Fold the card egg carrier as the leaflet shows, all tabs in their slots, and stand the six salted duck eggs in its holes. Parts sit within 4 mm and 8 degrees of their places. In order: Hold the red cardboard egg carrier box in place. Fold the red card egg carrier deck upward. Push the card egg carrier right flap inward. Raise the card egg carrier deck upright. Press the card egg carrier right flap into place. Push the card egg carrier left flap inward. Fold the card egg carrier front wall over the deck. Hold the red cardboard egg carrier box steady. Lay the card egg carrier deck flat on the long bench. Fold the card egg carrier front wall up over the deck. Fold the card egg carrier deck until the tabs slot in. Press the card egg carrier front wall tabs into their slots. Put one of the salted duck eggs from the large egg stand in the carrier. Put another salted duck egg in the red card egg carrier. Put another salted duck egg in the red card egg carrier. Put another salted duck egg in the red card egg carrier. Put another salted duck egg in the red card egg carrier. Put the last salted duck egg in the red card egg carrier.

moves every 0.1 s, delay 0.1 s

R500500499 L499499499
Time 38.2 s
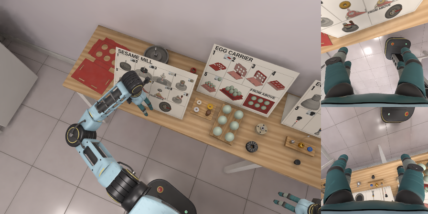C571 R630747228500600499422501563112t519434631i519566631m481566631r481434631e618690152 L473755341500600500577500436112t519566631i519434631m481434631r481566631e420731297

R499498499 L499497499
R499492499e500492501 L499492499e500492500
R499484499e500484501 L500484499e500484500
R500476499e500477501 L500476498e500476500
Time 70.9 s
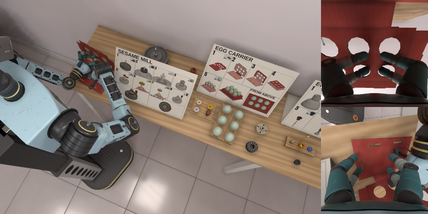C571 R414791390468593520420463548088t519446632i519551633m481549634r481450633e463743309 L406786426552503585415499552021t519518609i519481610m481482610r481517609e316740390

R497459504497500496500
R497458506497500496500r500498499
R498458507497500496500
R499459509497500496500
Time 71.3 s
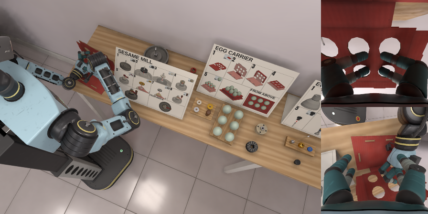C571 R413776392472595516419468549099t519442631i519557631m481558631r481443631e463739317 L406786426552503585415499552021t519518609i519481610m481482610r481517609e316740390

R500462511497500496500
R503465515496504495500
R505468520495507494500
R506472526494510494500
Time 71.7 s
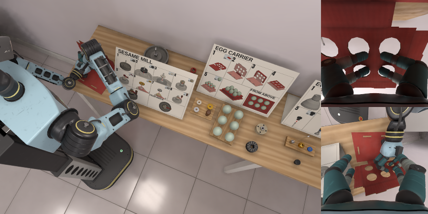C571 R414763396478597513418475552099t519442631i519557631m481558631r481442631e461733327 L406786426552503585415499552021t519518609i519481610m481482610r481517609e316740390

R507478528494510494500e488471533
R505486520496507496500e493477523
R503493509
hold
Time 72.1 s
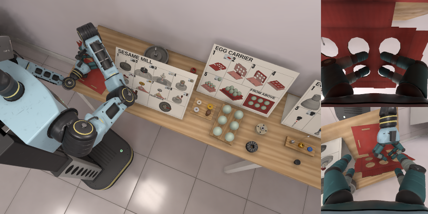C571 R416756405485599508423484561099t519442631i519557631m481558631r481442631e458725336 L406786427552503585415499552021t519518609i519481610m481482610r481517609e316740390

hold
hold
hold
R501500498500501500500 L501500499 B500500501
R503500497 L503500498 B500501503
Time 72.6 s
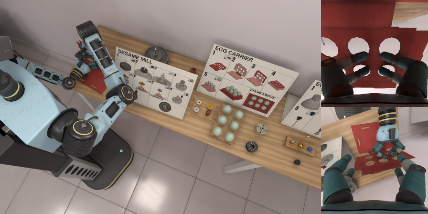C571 R416756405485599508423483562099t519442631i519557631m481558631r481442631e458725336 L405786426552503585415499552021t519518609i519481610m481482610r481517609e316740390

R505500496500502500500 L505500497500501500500 B501501506
R507500494 L507500495 B502501508
R509500493500502500500 L510500494501502500500 B502502511
R511500491500503500500 L513500493501503500500 B502503513
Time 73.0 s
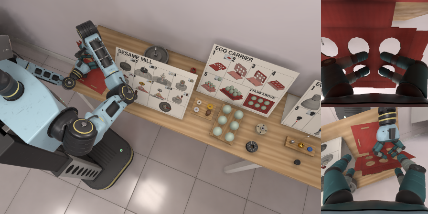C571 R416756405485599508423483562099t519442631i519557631m481558631r481442631e459726337 L405786427551503586414499551021t519518609i519481610m481482610r481517609e315741389

R512499490500504500500 L515500492501504500500 B502503515
R514499489500504500500 L517500491500504500500 B502503516
R516500488500504500500 L519500490500505500500 B502503518
R517500487500505500500 L520500489500505501500 B503503520
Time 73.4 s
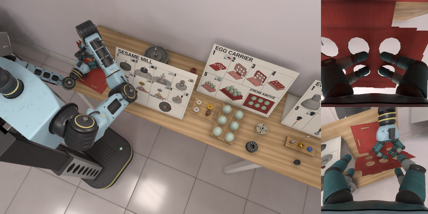C571 R416756405485599508423483562099t519442631i519557631m481558631r481442631e460727339 L405786427551503586414499551021t519518609i519481610m481482610r481517609e314742387

R518500486500505500500 L522500488501505501500 B503504521
R520500485500505499500 L523500487501505500500 B503504522
R520500484499505499500 L523500487501506500500 B503504523
R520499484499506500500 L524500486500506500500 B503504523
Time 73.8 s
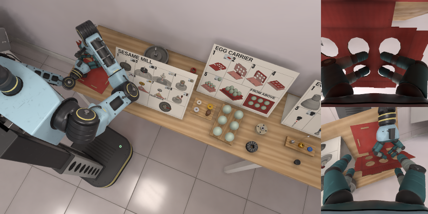C571 R415756405485599509423483561099t519442631i519557631m481558631r481442631e463730342 L405786427551503586414499551021t519518609i519481610m481482610r481517609e312744384

R521499484499506500500 L525500486500506500500 B503505524
R521500484500506500500 L525500486500506500500e515505502 B504505524
R521500485500506500500 L525501486501506500500t500490494i500516488r500485487 B504504523
R520500485500506500500 L524501487501506500500 B503504523
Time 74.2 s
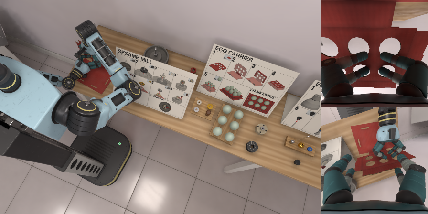C571 R415756405485599508423483561099t519442631i519557631m481558631r481442631e465733345 L405786427551503586414499551021t519518609i519481610m481482610r481517609e311746382

R520500485500505500500 L524500487500506500500 B503504523
R519500485500505500500 L523500487500506501500 B503504521
R518500486499505500500 L521500488500505501500 B503504520
R517500487499505499500 L520500489501505500500 B502504519
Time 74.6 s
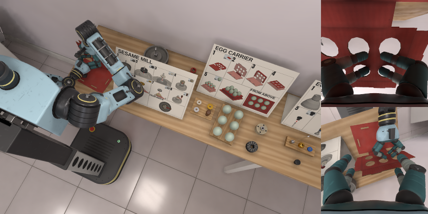C571 R416756405485598509423483561099t519442631i519557631m481558631r481442631e467734347 L405786427551504586414499551021t519518609i519481610m481482610r481517609e310748379

R516500488499504499500 L518500490501504500500 B502503517
R513500489500504500500 L516500491501504500500 B502502515
R512500491500503500500 L515500491500504500500 B502502513
R511500492500503500500 L513500492 B502502511
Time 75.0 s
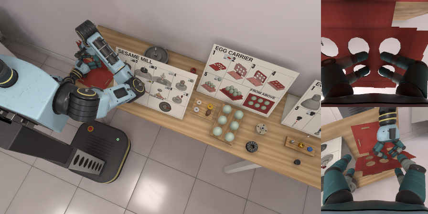C571 R416756405486599508423484562099t519442631i519557631m481558631r481442631e468735348 L405786427551503586414499551021t519518609i519481610m481482610r481517609e310748378

R509499493 L510500494500502500500 B502502509
R506499495500502500500 L507500496501502500500 B501501507
R504500496 L505500497t500490495m500516488 B500501504
hold
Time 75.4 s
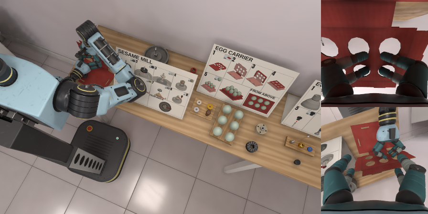C571 R416756405485599508423483562099t519442631i519557631m481558631r481442631e470735349 L405786427552503586414499552021t519518609i519481610m481482610r481517609e310749376

hold
hold
hold
hold
R503498509499502499500e502492509 L500500499500500500500
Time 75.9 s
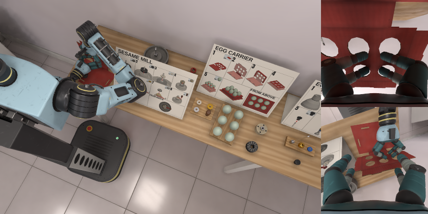C571 R416756405485599508423483562099t519442631i519557631m481558631r481442631e470735348 L406786426552503585415499552021t519518609i519481610m481482610r481517609e310749376

R505497520498505498500e503485518
R508497528497507497500e503479525
R509497530497507496500e502477525
R510496529497508495500e502475524
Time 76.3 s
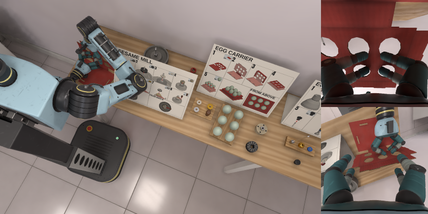C571 R418756410488599507426487566099t519442631i519557631m481558631r481442631e470731353 L406786426552503585415499552021t519518609i519481610m481482610r481517609e310749376

R512496528497509495500e501475523
R513498527497510495500e500475522
R514501526497510495500e498477520
R514509521497509495500e496484514
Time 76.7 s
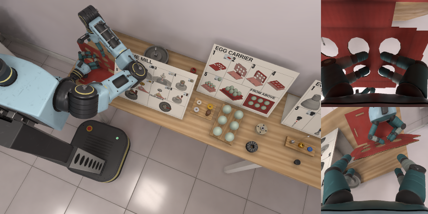C571 R423755422495600502434495575099t519442631i519557631m481558631r481442631e470720364 L406786426552504585415499552021t519518609i519481610m481482610r481517609e310749376

R515517515497508495500
R514524508498507495500
R512527504499506496500
R511528498499504497500
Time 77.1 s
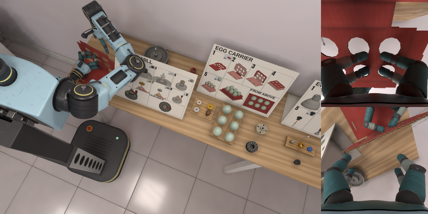C571 R428761427501600498442502581099t519442631i519557631m481558631r481442631e469719365 L406786426552504585415499552021t519518609i519481610m481482610r481517609e310749376

R511527492499502498500
R513527488
R514525487500500498500
R511518490
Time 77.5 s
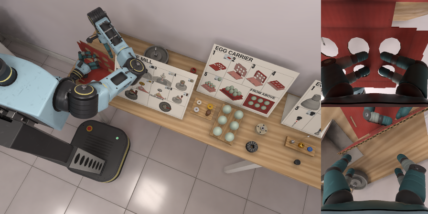C571 R432770426503600497444504583099t519442631i519557631m481558631r481442631e470721363 L406786426552504585415499552021t519518609i519481610m481482610r481517609e310749376

hold
hold
Lt500491495m500516487
hold
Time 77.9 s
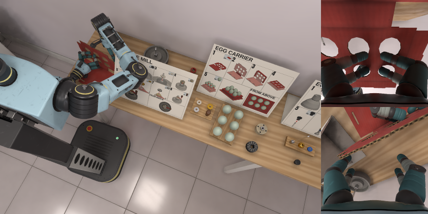C571 R434774423505600497444505583099t519442631i519557631m481558631r481442631e472723360 L406786426552504585415499552021t519518609i519481610m481482610r481517609e310749376

hold
hold
R499499500
R498499500
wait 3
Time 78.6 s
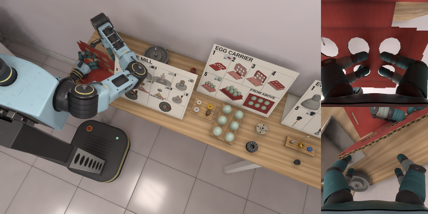C571 R434774424505600497444505583099t519442631i519557631m481558631r481442631e471723360 L406786426552504585415499552021t519518609i519481610m481482610r481517609e310749376

R498500498
R497500496
R496500495
R497499494
R497499494
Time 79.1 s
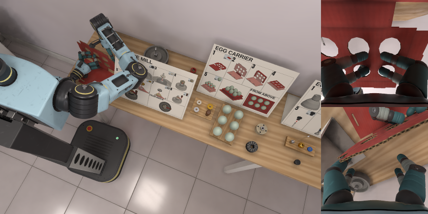C571 R433774423505600497444505582099t519442631i519557631m481558631r481442631e471723360 L406786426552504585415499552021t519518609i519481610m481482610r481517609e310749376

R496499493
R494499494
R494499494
R493499495
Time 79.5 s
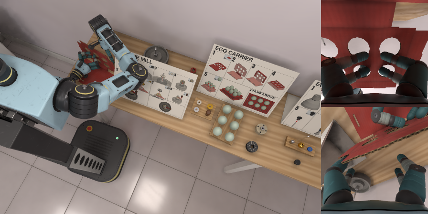C571 R432774421505600497444505582099t518442631i519557631m481558631r481442631e472724359 L406786426552504585415499552021t519518610i519481609m481482609r481518609e310749376

R493499496
Lt500490495m500515490r500483486
hold
Rt501500499
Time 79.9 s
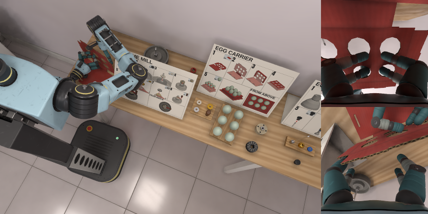C571 R430774420505600497443505582099t518442631i519557631m481558631r481442631e471724359 L406786426552504585415498553021t519519611i519482608m481483608r481518610e310749376

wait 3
Lt500489494i500514491m500514491r500482485
hold
Rt500500501
hold
hold
Lt500488492i500515490m500515490r500481482
L499501501t500487491i500516489m500516489r500480481
L500502501
L500503500
R499500499t501499500
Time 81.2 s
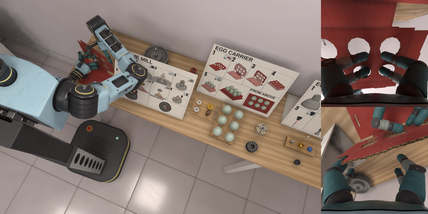C571 R430774420505600497444505582099t518442631i519557631m481558631r481442631e471724359 L406786426553503585415498553021t519519611i519482608m481483608r481518610e310749376

hold
hold
hold
hold
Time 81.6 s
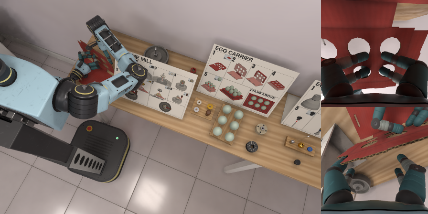C571 R430774420505600497443505582100t519441631i519557631m481558631r481442631e471724359 L406786426553503585415498553021t519519611i519482608m481483608r481518610e310749376

Li500516490m500516491r500480480
Rt501500499
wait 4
R500499497
R500499495
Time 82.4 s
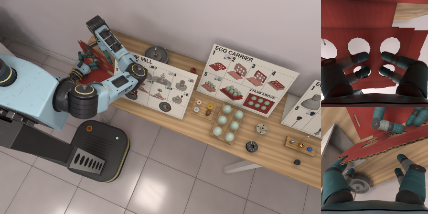C571 R430774420505600497443505582099t519442631i519557631m481558631r481442631e471724359 L406786426553503585415499553021t519519611i519482608m481483608r481518610e310749377

R499499494
R498499493t500499500 Lt500486490r500480479
R497499493
R497500494t500497500
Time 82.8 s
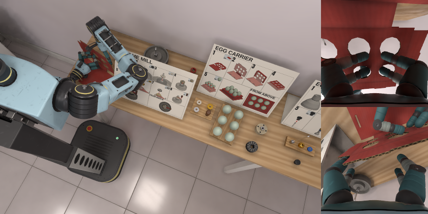C571 R429774418505600497443505582097t518444631i519557631m481558631r481442631e472725358 L406786426553503585415499553021t519519611i519482608m481483608r481518610e310749376

Li500516491m500515493
Rt501496499
R499500498t501495499
Rt502495499
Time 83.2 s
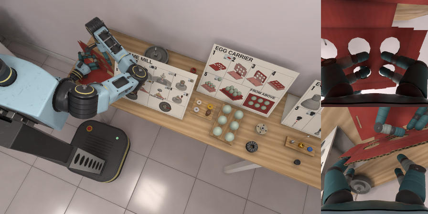C571 R429774417505600497443505582097t518444632i519557631m481558631r481442631e472725358 L406786426553503585415499553021t519519611i519482609m481483608r481519610e310749377

Rt502494499 Lt500486488i500515491r500479478
hold
Lm500514494
Rt501495498
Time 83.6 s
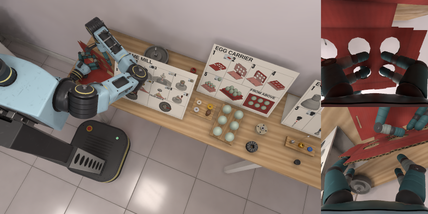C571 R429774417505600497443505582098t519443632i519557631m481558631r481442631e472725358 L406786426553503585415499553021t519519611i519482609m481483608r481519610e310749377

Rt501495498
Rt501494498
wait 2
R501499500t501494498
R503499501
R504499500 Lm500514495r500479477
R505499499
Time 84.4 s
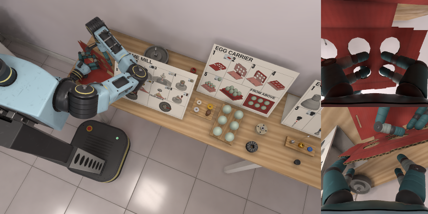C571 R430774418505600497443505582102t519439630i519557631m481558631r481442631e472725358 L406786426554503584416499554021t519519611i519482609m481483608r481519610e310749377

R505499497t501498499 L499502501
R505500496t501499499
R502500495
R498500493t501500500 Lt500485487i500515492m500513495
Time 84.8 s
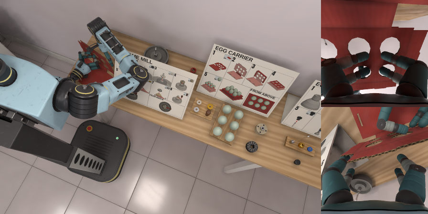C571 R431774417505600497444505582102t519439630i519557631m481558631r481442631e473725357 L406786426554503584416499554021t518519611i519482609m481483608r481518610e310749377

R495499493t500500501
R494499493 Lt500487490i500517487m500516488r500483487
R494499494t499502501 Lt500493496i500511492m500514489r500495501
R494500494 Lt500493497i500511492m500514490r500496502
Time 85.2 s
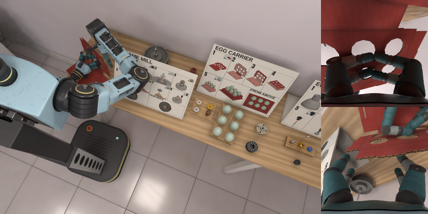C571 R430774415505600497444505582101t519440631i519557631m481558631r481442631e474726356 L406787426552504585415498552000t518508604i519492606m481491606r481502599e310749376

R493500495t499502500 Li500511492
R492500496 Lt500494498i500511491m500514489r500493499
R492500496 Lt500496499i500510492m500513490r500494498
R493500497 Lt500495499i500511492m500514489r500492497
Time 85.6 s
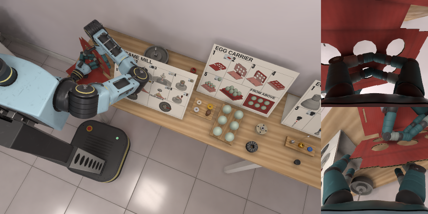C571 R427774413505600497444505583100t518441631i519557631m481558631r481442631e473726356 L406787426552503585415498552000t518504604i519494606m481493608r481502603e310749376

R495499497 Lt500494498i500512490m500515487r500491495
Lm500515486
Lt500493497i500513489m500516486
Lr500490494
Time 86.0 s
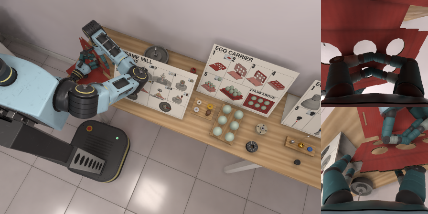C571 R426774413505600497444505583100t518442631i519558631m481558631r481442631e472726356 L406787426552503585415498552000t519504605i519494608m481493610r481502604e310749376

Ri500501499 Lt500493496i500513488m500516485
hold
Lr500490493
Ri500501500
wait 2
L495498493
L491496487500502500500
L490496483499504500500
R499500499500500500500i500499500 L492497484499507501500t500495498i500510491m500513488r500493496
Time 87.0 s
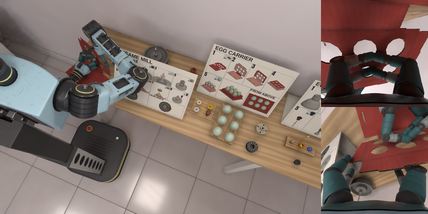C571 R426774413505600497444505583101t518441631i519559631m481558631r481442631e472726356 L404786424553504585415498553000t519504605i519494608m481493610r481502604e307748376

L494498486498509501500t500497500i500508494m500510491r500496498
L496498488498510501500t500499501i500505496m500507494r500498500
L497498490498510501500
L498499491498510501500t500497499i500506495m500509493r500497500
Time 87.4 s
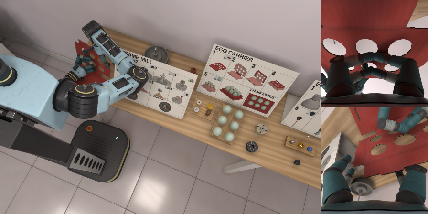C571 R426774413505600497444505583100t518442631i519558631m481558631r481442631e472726356 L403786419560507580420499560000t519504607i519494609m481493610r481503605e302747376

L499499492499509501500i500507494r500496499
L499500495499506501500t500496498m500510492
L500500497i500508494r500495498
Lt500496497i500509493m500511491r500494497
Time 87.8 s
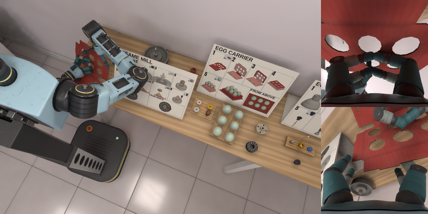C571 R426774413505600497444505583100t518442631i519558631m481558631r481442631e472726356 L402786416568509572427499569000t519504607i519493609m481493610r481503605e298744379

hold
Lt500498499i500506495m500508493r500497499
Lt500506509i500498507m500500505r500505511
Lt500527523i500475522m500477520r500528525
Lt500551524i500450523m500451522r500553526
